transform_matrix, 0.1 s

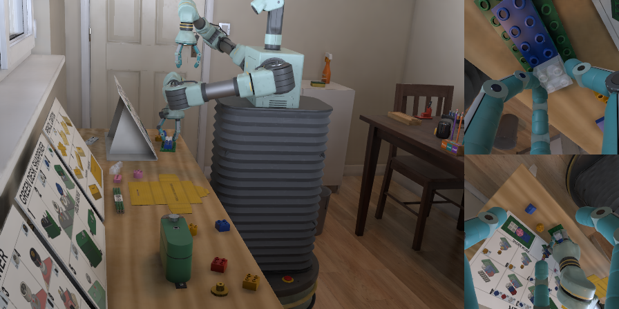R 334 -353 326, 0 1 -100, -38 92 1, 83, tips 0 -50 147, 43 24 147, -43 25 147. L 391 -142 34, 0 1 -100, 100 -10 0, 18, tips 0 36 147, 5 -6 146, -6 -6 146. Base. Camera 526 1922 598, -18 -94 -29, -98 17 7
right matrix: -0.924 -0.381 -0.005 0.334 -0.381 0.924 0.008 -0.353 0.002 0.009 -1.000 0.326; gripper: 0.083; thumb: 0.000 -0.050 0.147; index: 0.043 0.024 0.147; middle: -0.043 0.025 0.147
left matrix: 0.096 0.995 -0.001 0.391 0.995 -0.096 0.009 -0.142 0.009 -0.002 -1.000 0.034; gripper: 0.018; thumb: 0.000 0.036 0.147; index: 0.005 -0.006 0.146; middle: -0.006 -0.006 0.146
base: 0.000 0.000 0.000

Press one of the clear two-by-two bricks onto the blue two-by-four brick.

right matrix: -0.924 -0.382 -0.005 0.334 -0.382 0.924 0.007 -0.353 0.002 0.009 -1.000 0.327; index: 0.043 0.025 0.147; middle: -0.043 0.024 0.147
left matrix: 0.096 0.995 -0.001 0.390 0.995 -0.096 0.008 -0.142 0.008 -0.001 -1.000 0.032; gripper: 0.004; thumb: 0.000 0.019 0.141; index: -0.008 0.005 0.135; middle: 0.009 0.006 0.135
